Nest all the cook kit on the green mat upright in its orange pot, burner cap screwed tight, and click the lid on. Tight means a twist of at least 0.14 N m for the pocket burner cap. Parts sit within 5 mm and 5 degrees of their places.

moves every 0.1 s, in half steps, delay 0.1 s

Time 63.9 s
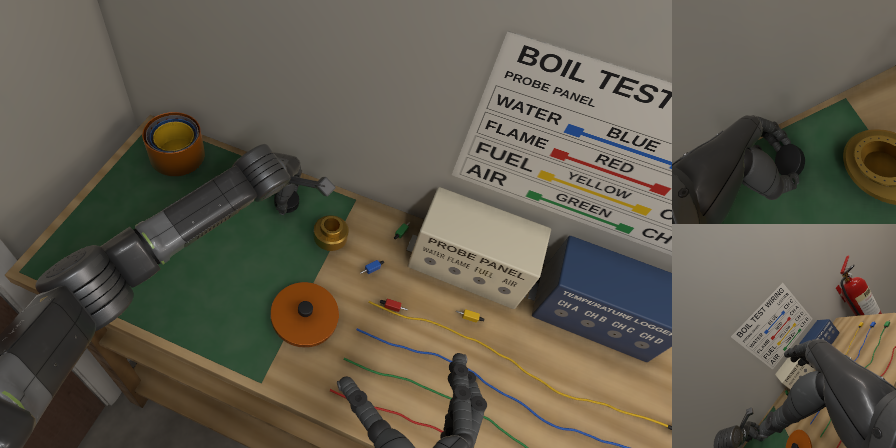C555 R526632299478518596598503521096t515488623i521606624m504606625r487607622l472604602e537691216 L491717417500600500482500402040t515481624i525426625m505426625r490460561l479461555e427673340

hold
L500484497r500499497l500499498
L500462497
L503434497501496498500
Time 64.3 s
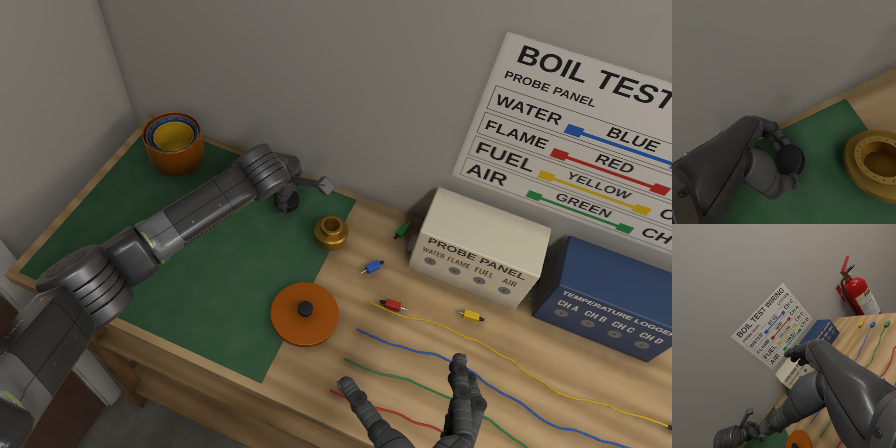C555 R526632299478518596598503521096t515488623i521606624m504606625r487607622l472604602e537691216 L491716417500600500482500402040t515481624i525426625m505426625r490460558l479460553e426673340

L504414493500492500500r500499499l500499499
L513418485500482500500
L522434477500472500500
L529460472500464500500r499499499l500499499
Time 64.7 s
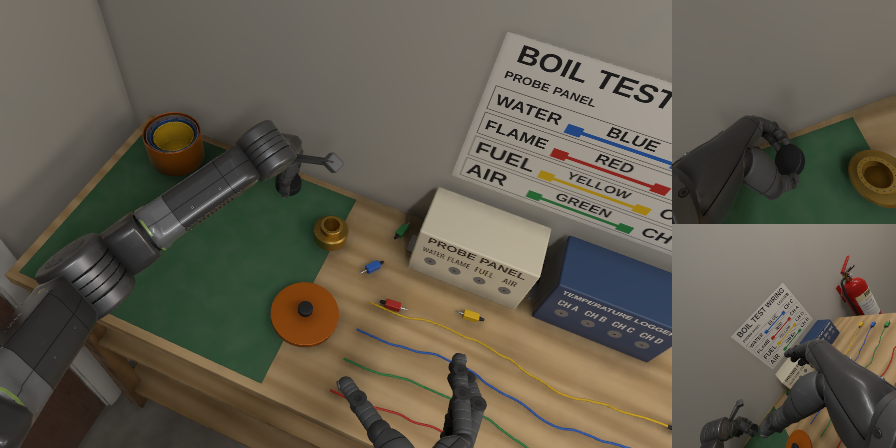C555 R526632299478518596598503521096t515488623i521606624m504606625r487607622l472604602e537691216 L492701415500600500490500400040t515481624i525426625m505426625r490459557l478459551e428669342

L529474472500460500500
L530484471500460500500
L530488471500460500500
L528492471500460500500
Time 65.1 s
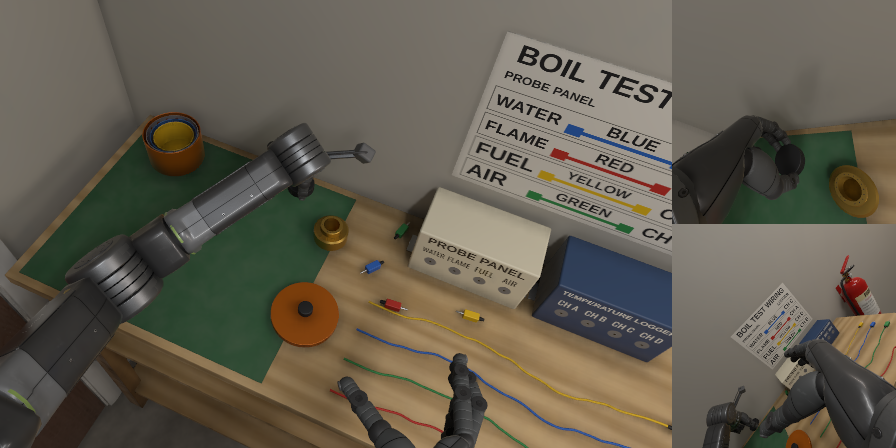C555 R527632299478518596598503521096t515488623i521606624m504606625r487607622l472604602e537691216 L498696410501600500517500401040t515481624i525426625m505426625r490458556l478458551e437668342

L528494471500460500500
L530498471499460502500
L530500471499460502500
L529502472500462500500
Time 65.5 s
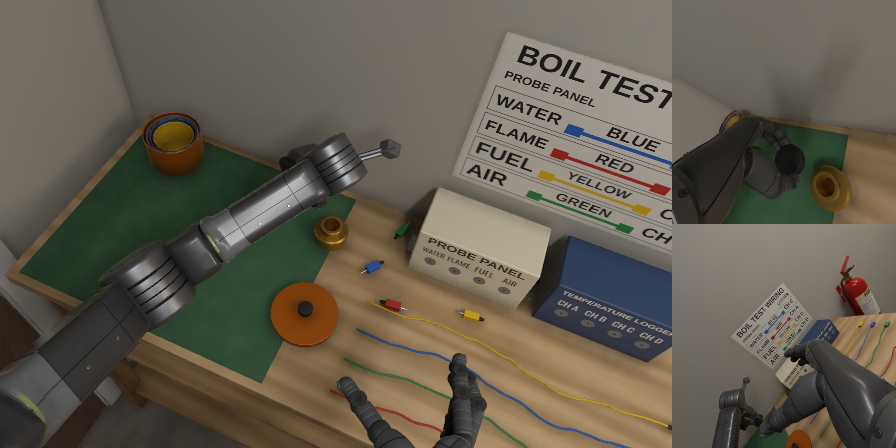C555 R526632299478518596598503521096t515488623i521606624m504606625r487607622l472604602e537691217 L504696405500600500544500410040t515481624i525426625m505426625r490458556l478458551e449666339

L529506472500462500500
L526512473502462501500
L526516473502464501500
L522522477500470500500
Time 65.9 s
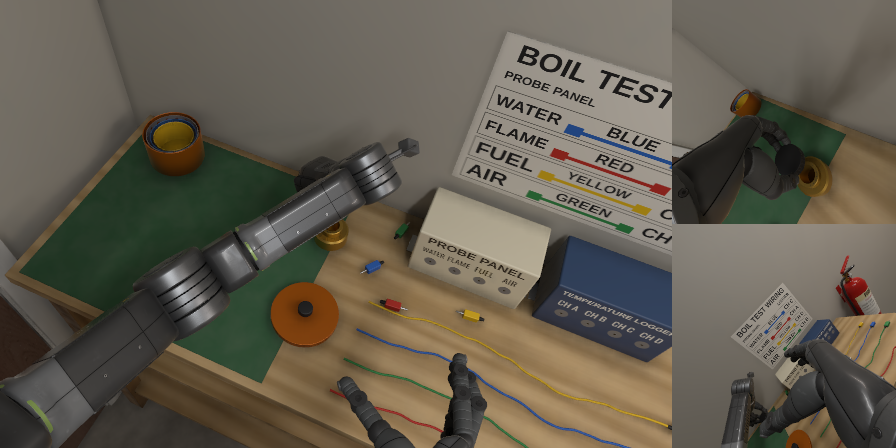C555 R526632299478518596598503521096t515488623i521606624m504606625r487607622l472604602e537691217 L510698400500600500566500425040t515481624i525426625m505426625r490458556l478458551e461662335

L514530483500478500500
L506526490500488500500
hold
hold
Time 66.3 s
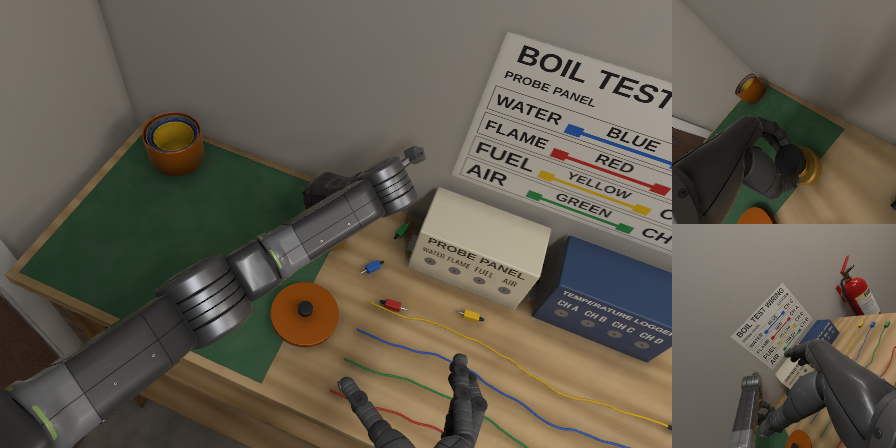C555 R527632299478518596598503521096t515488623i521606624m504606625r487607622l472604602e537691217 L513704397500600500575500434040t515481624i525426625m505426625r490458556l478458551e469659331

hold
Lt505460485i496522494r500499500
L500500497
L501506498
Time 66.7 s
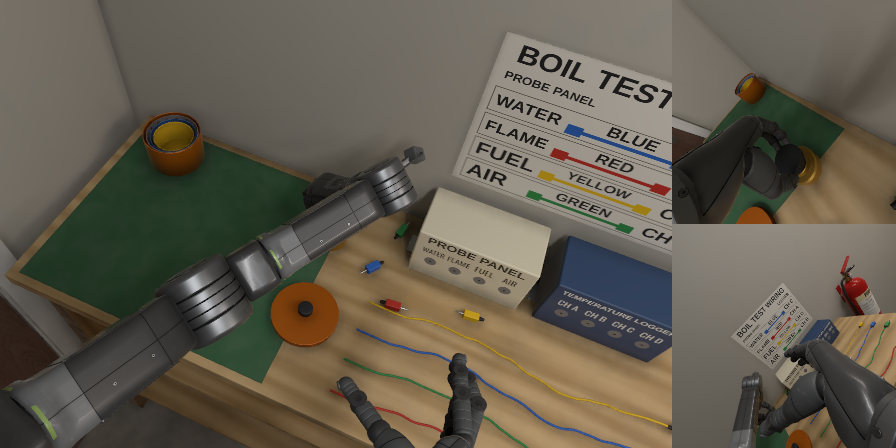C555 R526632299478518596598503521096t515488623i521606624m504606625r487607622l472604602e537691217 L513704397500600500575500434040t515481624i524425625m505426625r490457556l478458551e469659331

L503512497
L503516497
L501518496
L500512497
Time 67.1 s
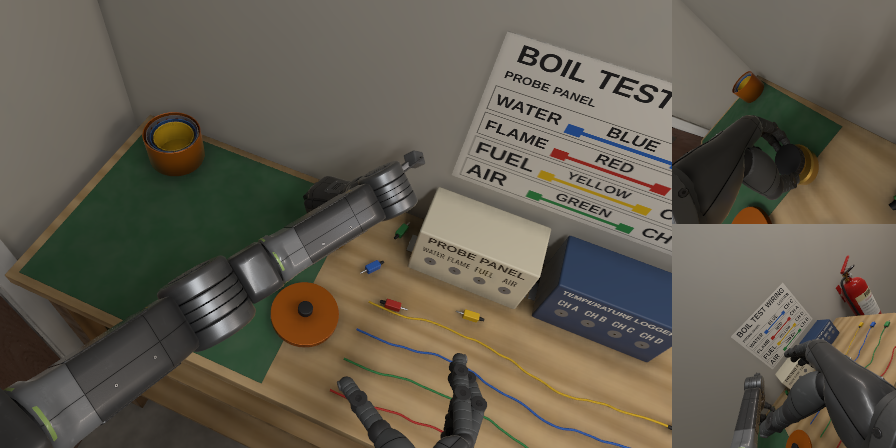C555 R526632299478518596598503521096t515488623i521606624m504606625r487607622l472604602e537691217 L513708398500600500575500434040t516481624i523425625m505426625r490457556l478458551e470659330

hold
hold
hold
L498498496
L498502496
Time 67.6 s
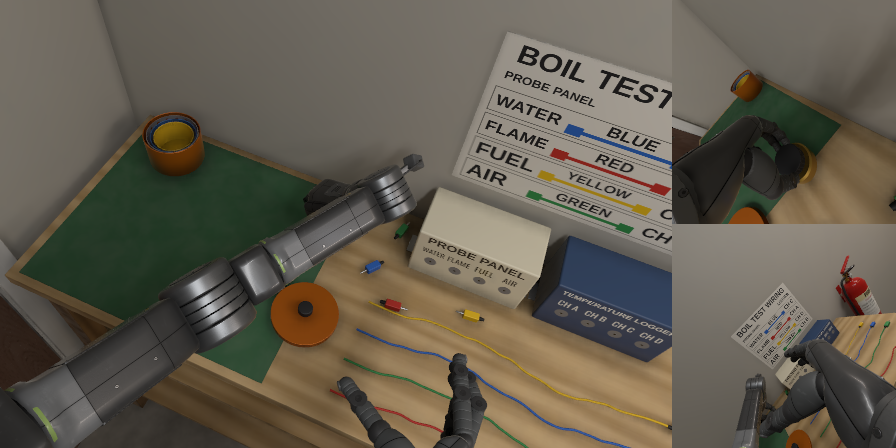C555 R526632299478518596598503521096t515488623i521606624m504606625r487607622l472604602e537691217 L513709398500600500575500434040t516481624i523425625m505426625r490457556l478458551e470660330

L498504496
L500508497t503460486m501519494
L500506497500512500500
L501506496500530500500
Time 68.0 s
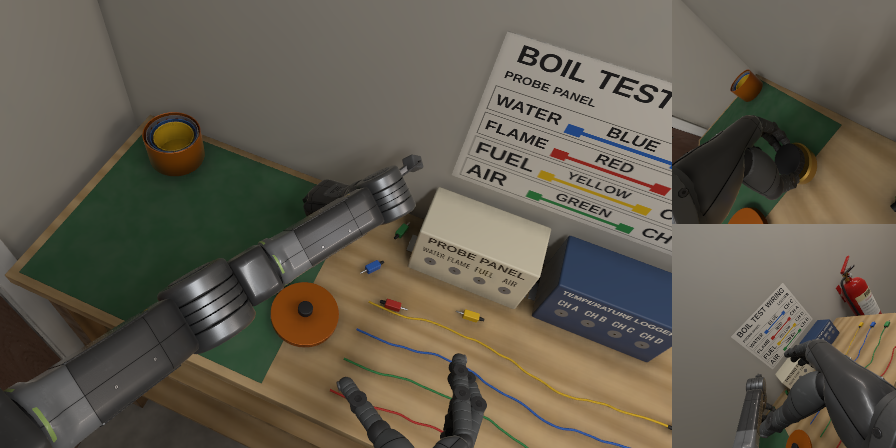C555 R526632299478518596598503521096t515488623i521606624m504606625r487607622l472604602e537691217 L513709398500600500575500434040t515481624i523425625m505426625r490457556l478458551e470661330

L500506497500548500500
L500506497500560500500
L500506497500570500500
L501506496499576502500
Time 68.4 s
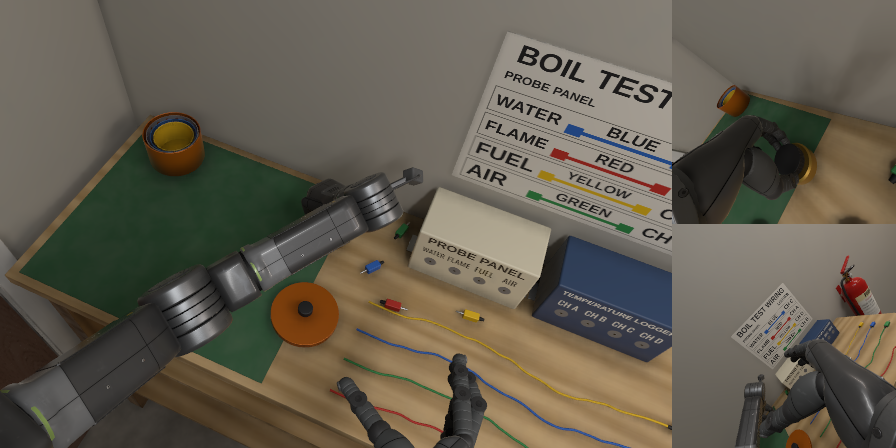C555 R526632299478518596598503521096t515488623i521606624m504606625r487607622l472604602e537691217 L513709398500600501554500416040t515481624i523425625m506426625r490457556l478458551e460669332

L501508496499584502500
L501508496499590502500
L501508496498594499500
L501508496498594499500
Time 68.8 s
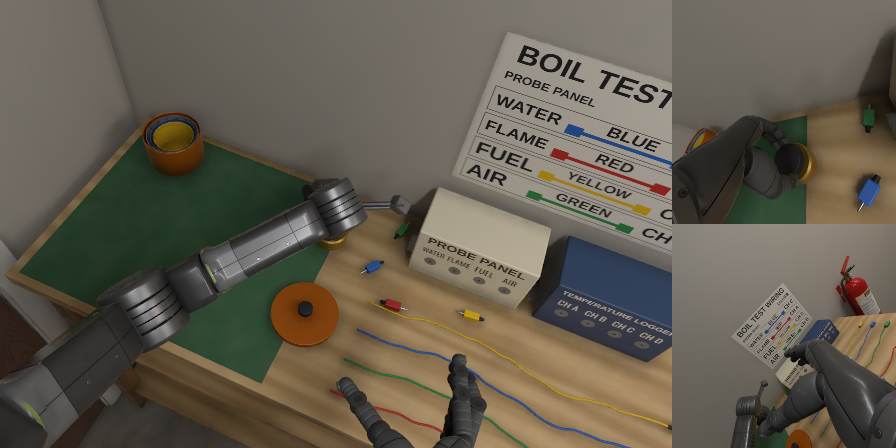C555 R526632299478518596598503522096t515488623i521606624m504606625r487607622l472604602e537691217 L513709398500600501494501400040t514481624i523425625m506426625r490457556l478458551e441676336

L501508496500590500500
L501508496499586502500
L501508496499582502500
L500510494499580502500
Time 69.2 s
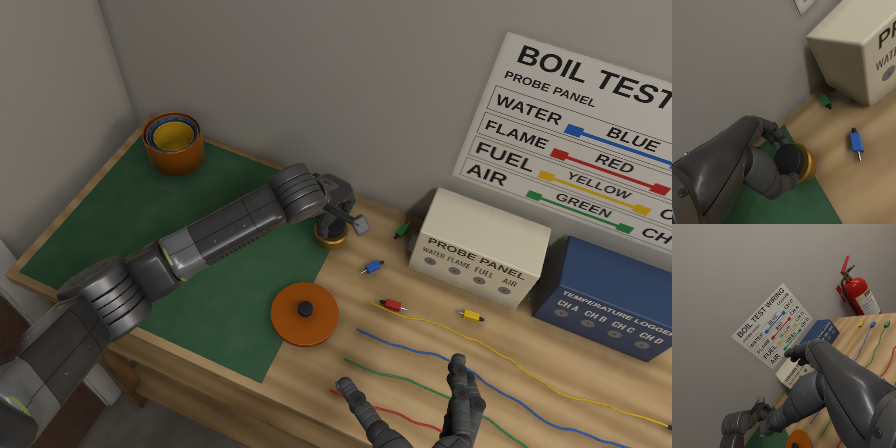C555 R526632299478518596598503521096t515488623i521606624m504606625r487607622l472604602e537691216 L513709398500600500439500421040t514481624i523425625m506426625r490457556l478458551e431674339

L500510494500578500500
L500510494498576499500
L500510494497574500500
L500510494499570502500
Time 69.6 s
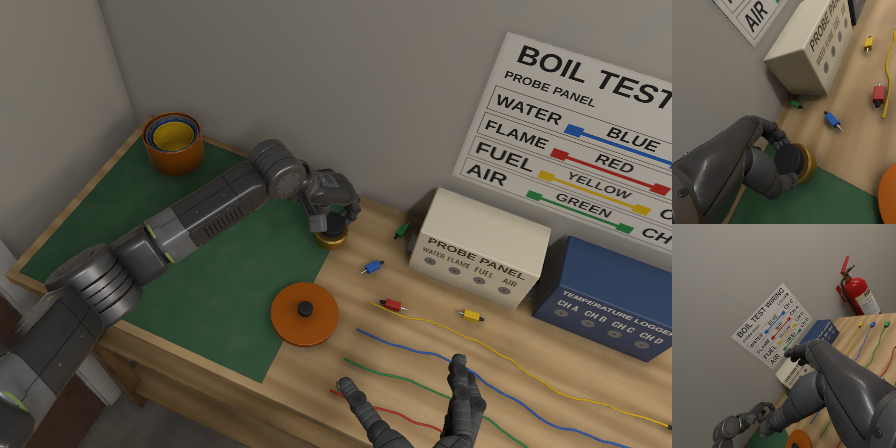C555 R526632299478518596598503521096t515488623i521606624m504606625r487607622l472604602e537691216 L513709398500600501410500456040t514481624i523425625m506426625r490457556l478458551e430671341

L501510496500564500500
L500510494500558500500
L500508494499542502500
hold
